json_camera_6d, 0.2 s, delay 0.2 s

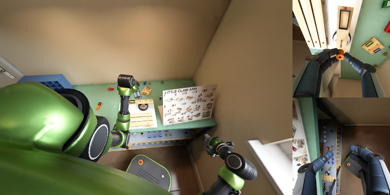R 385 300 618, 13 41 90, 21 88 -43, 41, tips 0 -30 145, 12 28 147, -12 29 147. L -55 -16 770, 29 59 75, -8 -77 63, 10, tips 0 13 146, 12 -15 146, -12 -13 147. Base. Camera 1577, 0 -61 -79
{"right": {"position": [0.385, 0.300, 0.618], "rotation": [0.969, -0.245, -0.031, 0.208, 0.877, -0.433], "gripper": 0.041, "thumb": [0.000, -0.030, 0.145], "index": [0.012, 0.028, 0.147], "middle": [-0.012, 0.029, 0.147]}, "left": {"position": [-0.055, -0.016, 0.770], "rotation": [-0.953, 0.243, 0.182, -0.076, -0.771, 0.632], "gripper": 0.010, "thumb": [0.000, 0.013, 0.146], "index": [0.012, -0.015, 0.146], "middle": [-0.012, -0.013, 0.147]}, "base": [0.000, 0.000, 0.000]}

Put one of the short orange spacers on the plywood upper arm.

{"right": {"position": [0.385, 0.300, 0.618], "rotation": [0.969, -0.244, -0.030, 0.207, 0.877, -0.433], "gripper": 0.042, "thumb": [0.000, -0.029, 0.145], "index": [0.012, 0.029, 0.147], "middle": [-0.012, 0.029, 0.147]}, "left": {"position": [-0.055, -0.007, 0.782], "rotation": [-0.955, 0.234, 0.180, -0.073, -0.777, 0.626], "gripper": 0.000, "thumb": [0.000, 0.009, 0.144], "index": [0.012, -0.012, 0.145], "middle": [-0.012, -0.008, 0.145]}, "base": [0.000, 0.000, 0.000]}
